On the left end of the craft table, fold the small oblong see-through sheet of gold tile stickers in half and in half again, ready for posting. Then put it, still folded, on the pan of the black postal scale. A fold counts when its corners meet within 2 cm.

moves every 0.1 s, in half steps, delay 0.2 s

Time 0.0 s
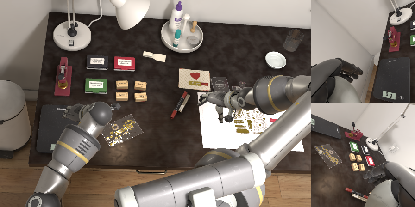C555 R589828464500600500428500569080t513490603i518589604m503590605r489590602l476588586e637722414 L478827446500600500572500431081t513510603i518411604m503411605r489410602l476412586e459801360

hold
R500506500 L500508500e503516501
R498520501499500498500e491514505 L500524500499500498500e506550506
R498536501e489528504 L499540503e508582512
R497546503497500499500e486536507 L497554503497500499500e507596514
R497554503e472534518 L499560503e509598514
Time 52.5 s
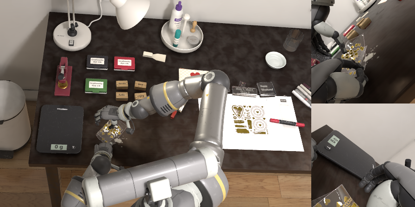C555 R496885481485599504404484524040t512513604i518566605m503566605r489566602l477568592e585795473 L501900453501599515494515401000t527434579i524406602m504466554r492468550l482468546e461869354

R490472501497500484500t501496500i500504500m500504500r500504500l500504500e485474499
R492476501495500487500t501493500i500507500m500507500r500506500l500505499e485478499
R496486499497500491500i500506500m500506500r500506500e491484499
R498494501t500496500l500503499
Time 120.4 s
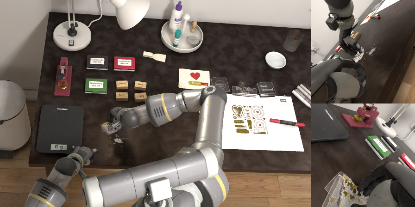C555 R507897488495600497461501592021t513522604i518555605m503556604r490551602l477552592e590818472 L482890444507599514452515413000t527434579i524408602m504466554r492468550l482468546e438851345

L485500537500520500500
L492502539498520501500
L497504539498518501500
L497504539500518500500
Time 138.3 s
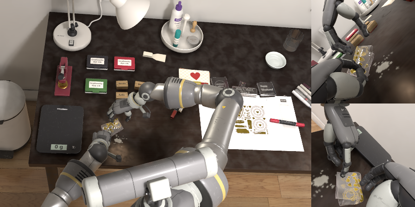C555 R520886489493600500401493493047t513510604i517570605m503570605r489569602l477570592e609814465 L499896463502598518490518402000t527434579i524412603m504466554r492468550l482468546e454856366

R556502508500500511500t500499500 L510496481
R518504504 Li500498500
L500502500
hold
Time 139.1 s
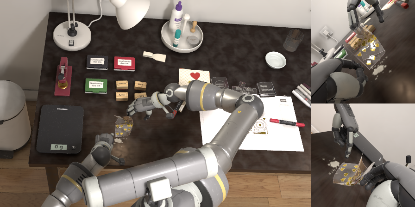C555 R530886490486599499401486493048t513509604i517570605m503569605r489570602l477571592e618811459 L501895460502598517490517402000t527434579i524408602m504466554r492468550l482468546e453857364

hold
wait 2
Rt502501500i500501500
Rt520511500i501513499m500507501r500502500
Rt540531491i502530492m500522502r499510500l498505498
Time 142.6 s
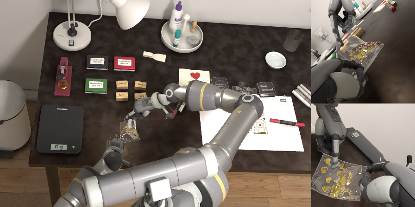C555 R530885490486599499401486493000t527565579i524593602m504534554r492532549l482531545e619810459 L512901459502598518490518402000t527434579i524406602m504466554r492468550l482468546e460862365

R513450506500492494500 L500508500i500503501
R515450505502490493500 Li500504501
R524460508500490494500 Li500505501
R534474511500492494500 Li500505502
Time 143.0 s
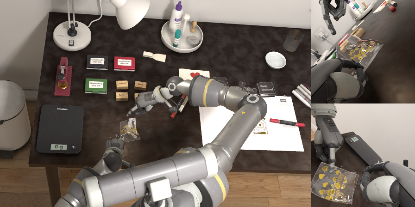C555 R533874491490600499401490487000t527565579i524593602m504534554r492532549l482531545e622808457 L512901459502598519490519402000t527434579i524405601m504466554r492468550l482468546e460862364

R524486508 Li500506502
Li500506503
Li500507503
hold
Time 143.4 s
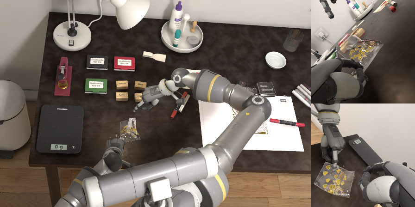C555 R538870492493600499402493483000t527565579i524593602m504534554r492532549l482531545e623807456 L512901459502598519490519402000t527434579i524405601m504466554r492468550l482468546e460862365

Li500507503
Li500508503
R501500502
hold
R501498502 Li500508502
Li500509502
hold
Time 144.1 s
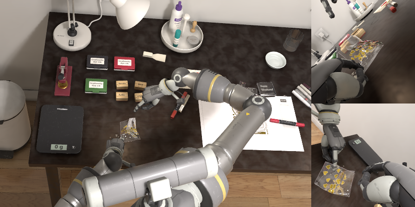C555 R538870493493600499402493483000t527565579i524593602m504534554r492532549l482531545e623807456 L512901459502598519490519402000t527434579i524407601m504466554r492468550l482468546e460862365

hold
Rt500500501 Li499509503
Rt500491510i498499500m500500505r500499503
Rt497474522i496498502m500505529r500497517l501497509
Rt492445525i495498502m500526546r498515545l500502530
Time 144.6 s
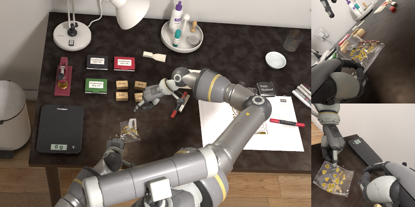C555 R538870493493600499402493483000t527561585i523592602m504533557r492531551l482531546e623807456 L512901459502598519490519402000t527434579i524408602m504466554r492468550l482468546e461862365

Rt489442516i495497502m499554542r497545550l497528544
Rt489453503m499549522r498555533l493554532
Rt493477498m499530505l495552510
Rt496486496m500511499l498531495
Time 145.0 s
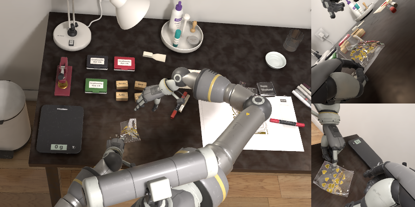C555 R538870493493600499402493483073t516500606i518589604m503583606r489575604l477568593e623807456 L512901459502598519490519402000t527434579i524408602m504466554r492468550l482468546e460862365

Rt498492498r500510498l500511495
R499504498499498498500t499501500i500498501m500498500r500502499l501496502
R500512489496498495500t499507500i500495501m500493500r500496499l501491504 Li499509503
R500522481495498491500t500512501i500492501m500490500r500491500l501490504
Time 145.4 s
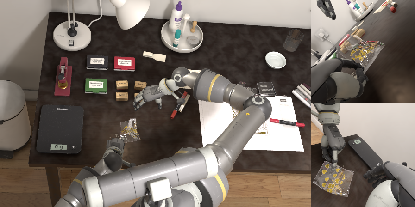C555 R538870492494600498402494482080t513492604i517588605m503587605r490586603l477582589e623807456 L512901459502598519490519402000t527434579i524408602m504466554r492468550l482468546e460862365

R498530475497498491500i500491500m500489500r500490500l500491502 Li499508503
R497534473499500492500i501494499m500489500r500490500l500493501
R491534475501500491500t500504498i501496498m500489500r500489500l500495500
R485532482503500490500t500507499i500495499m500493500r500494500l500496500
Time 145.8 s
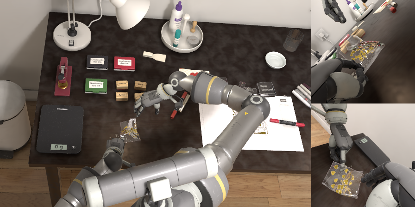C555 R538877486501600496402500482058t513503605i518576606m503573605r490573602l477571592e622808456 L512900459502598519490519402000t527434579i524408602m504466554r492468550l482468546e460862365

R478528491503500490500t500509500i500493500m500495500r500496500
R473522497501500491500t500505500m500496500r500497500 Li500507503
R471518502500500494500t500504500i500495500
R470518506501500496500t500499500i500499500m499500500r500498500
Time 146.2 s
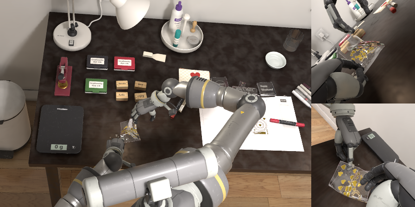C555 R533883484508600498402507482043t513512605i518569605m504566605r490567602l477568592e618810460 L512900459502598519490519402000t527434579i524408603m504466554r492468550l482468546e460862365

R470518511502500495500t500504500i500498500m500499500r500495500l500496500 L497512499i500509502
R470520513t500501500r500499500l500499500e466508518
R470522513t500502500r500499500l500499500
R474522509i500498500r500502500l500502500 Li499506502
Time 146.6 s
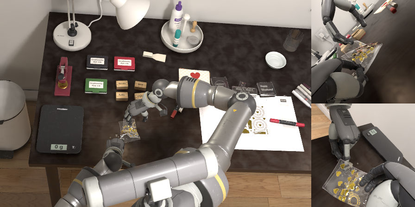C555 R527886486510599498402510482040t513514605i518567605m503565605r490563603l477565592e611813464 L512900459502598519490519402000t527434579i525409603m504466554r492468550l482468546e461862364

R477526506
R479526505m500501500 Li499506502
R484524503 Li499506502
R489522504
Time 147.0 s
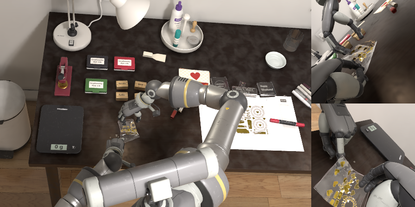C555 R521892488510599498402510482038t513514605i518565605m503565605r490565603l477567592e605816466 L512901459503598519490519402000t527434579i524408602m504466554r492468550l482468546e461862364

R493520505
R497518503499500503500
R501514502498500507500
R501514502499500509500 Li500506501
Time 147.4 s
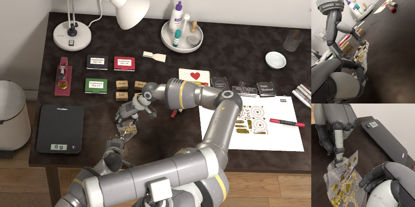C555 R520896488510600498402509482039t513514605i518565605m503566605r490565603l477567592e603818467 L512901459503598519490519402000t527434579i524408602m504466554r492468550l482468546e461862364

R503514501498500511500
R503512501496500514500
R503512501 Li499507502
Rt499500500 Li499505502
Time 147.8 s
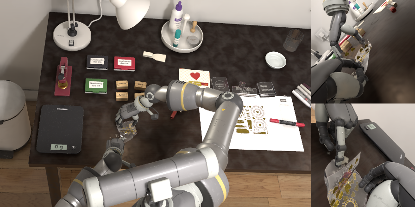C555 R520897489500600496402499482038t513513605i518564605m504565605r490565603l477567592e604819466 L512901459502598519490519402000t527434579i525408601m504466554r492468550l482468546e461862364

Ri500501500
hold
L497508499i499506503
R502510499 L497504499i499507503
L496498499
L488490496
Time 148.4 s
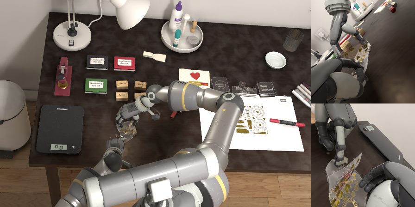C555 R520897489500600496402499482039t513513604i518565605m504565605r490565603l477567592e605819466 L512901459502598519490519402000t527434579i524407602m504466554r492468550l482468546e461862364

Rt498500500m500500501 L480482492498500501500
L475474490504500501500i500502500
Rm499500501 L474468492508500499500i501496499e469490483
L485458499510500499500i501494498e476488493
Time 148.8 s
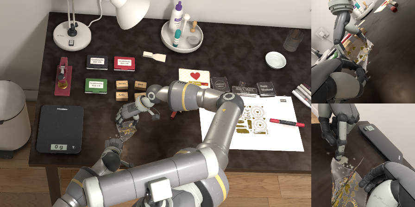C555 R520897489500600496402499482039t513513604i518565605m504565605r490565603l477567592e605819466 L509898457502598518490518402000t527434579i523414604m504466554r492468550l482468546e457861362

L500454511510500499500e491490503
Rm500501501 L519462523512500498500e510496516
L529474534513500500500
L528488537
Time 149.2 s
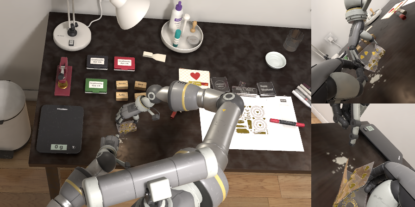C555 R520897489499600496402499482039t513513604i518565605m503565605r490565603l477567592e605819466 L508887459503596528490528404000t527434579i524408602m504466554r492468550l482468546e455859363

L520498533502500499500
L511502519
hold
hold
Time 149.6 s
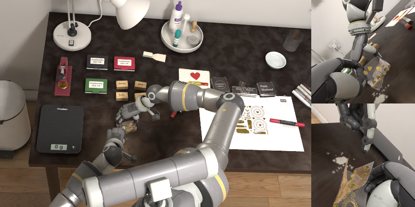C555 R520897489499600496402499482039t513513604i518565605m503565605r490565603l477567592e605819466 L513886465503595531490531405000t527434579i524408602m504466554r492468550l482468546e460859368

L512504517
Rm500502501 L524506532
Rt498501501 L521512531e517486530
L512520521e504480524
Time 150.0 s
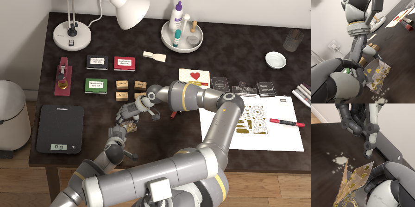C555 R520897489499600496402499482039t513513604i518565605m503565605r490565603l477567592e605819466 L515886468503595531490531405000t527434579i524408602m504466554r492468550l482468546e463859371

L506522511e502490512
Rt498500500 L504522501
L501518491
Rm500501500 L497514484
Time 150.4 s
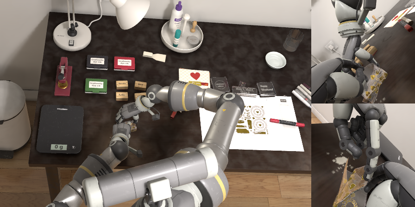C555 R520897489500600496402499482038t513514605i518565605m503565606r490565603l477567592e605819466 L518890471503595531490531405000t527434579i524408602m504466554r492468550l482468546e464857374

L496512478496500499500
L496512476492500501500
Rt498499499 L494516477492500501500
L494518477490500501500
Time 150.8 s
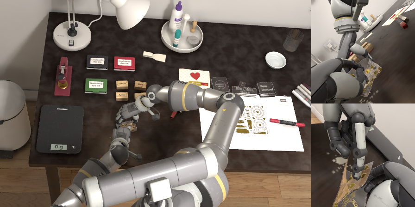C555 R520897489500600496402499482038t513514605i518565605m503565605r490565603l477567592e605819466 L517893467503596529490529405000t527434579i524408602m504466554r492468550l482468546e462858371

L493520481490500501500
L495518485492500501500
L494514489490500501500
L496508495492500501500
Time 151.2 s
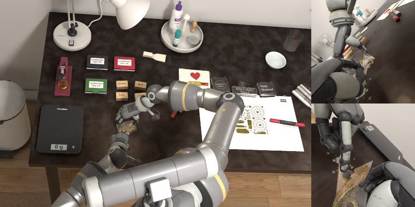C555 R520897489499600496402499482039t512513604i518565605m503565605r490565603l477567592e605820466 L516897462502598522490522403000t527434579i524408602m504466554r492468550l482468546e461859369

L498504501496500499500
Rt499500501i500499500
hold
L500502500
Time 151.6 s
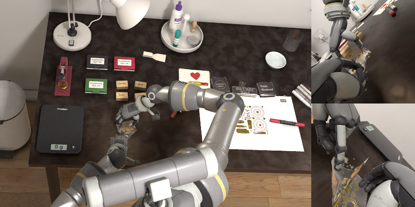C555 R520897489499600496402499482039t512513604i518565605m503565605r490565603l477567592e605819466 L515898461502598518490518402000t527434579i524408602m504466554r492468550l482468546e461858369

L500500500
Rt499499500m500501501 L497490499
L497476497
Ri500501500 L502468499504500501500e488488502
L508466504510500499500
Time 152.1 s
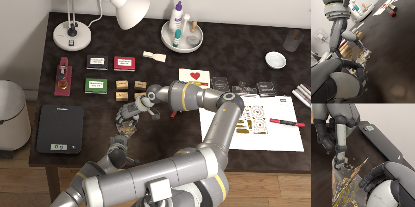C555 R520897489500600496402499482038t512514605i518565605m503565605r490565603l477567592e605819466 L515896460502598518490518402000t527434579i524408602m504466554r492468550l482468546e460858369

L517466513515500499500
L529470522515500499500
L532480529512500498500
L528490530508500499500
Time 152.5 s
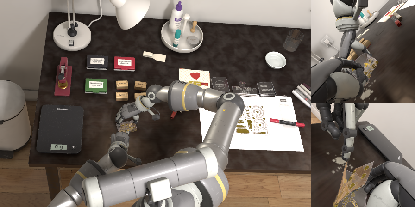C555 R520897489499600496402499482039t512514605i518565605m503565605r490565603l477567592e605819466 L518888462503597526490526404000t527434579i524408602m504466554r492468550l482468546e461857371

L517498519
hold
L499502503
hold
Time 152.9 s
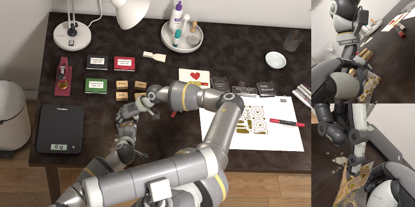C555 R520897489499600496402499482039t512514605i518565605m503565605r490565603l477567592e605819466 L523886467503595531490531405000t527434579i524408602m504466554r492468550l482468546e465858373

Rm500502501 L501502504
L503506516
Rt500499500 L506510528
L503514527e514492514
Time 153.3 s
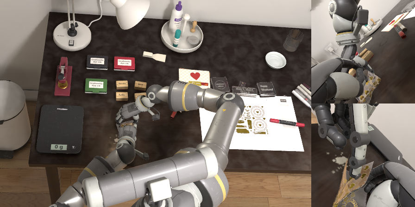C555 R520897489499600496402499482039t512514605i518565605m503565605r490565603l477567592e605819466 L523887468503595531491531405000t527434579i524408602m504466554r492468550l482468546e466858374

Rm499502500 L500520517e507496508
L499520509
L498520501
L497516492
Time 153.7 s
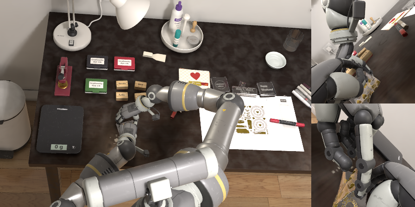C555 R520897489499600496402499482039t513514604i518566605m503565605r490565603l477567592e605819466 L523891472503595531490531405000t527434579i524408602m504466554r492468550l482468546e468857376

Rm500502501 L498510484
Ri500499500 L503506478496500499500
L504508475492500501500
L500514477492500501500
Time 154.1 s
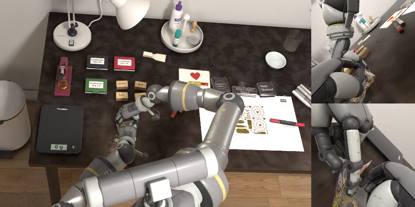C555 R520897489500600496402499482039t513514604i518566605m503565605r490565603l477567592e605819466 L523893469503595529490530405000t527434579i524408602m504466554r492468550l482468546e467859374

L500518477492500501500
L497518480490500501500
Rm500502501 L497518486490500501500
L495516491490500501500
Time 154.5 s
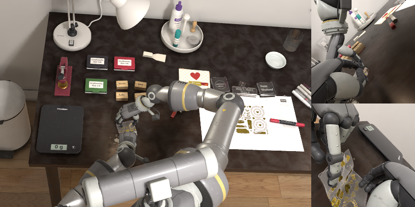C555 R520897489499600496402499482039t513514604i518565605m503565605r490565603l477567592e605819466 L523896463502597522490522403000t527434579i524407602m504466554r492468550l482468546e466860372

L494510496492500501500
L496504499496500499500
hold
hold
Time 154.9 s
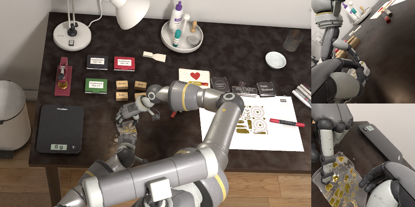C555 R520897489499600496402499482039t513514604i518565605m503565605r490565603l477567592e605819466 L522898462502598518490518402000t527434579i524407602m504466554r492468550l482468546e466859372

hold
Rm501501501
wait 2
Rt499499501
hold
Rm500502501
L499502503
L494502502i499501501
Rm499501500 L487500498
Rt499498500 L478500493
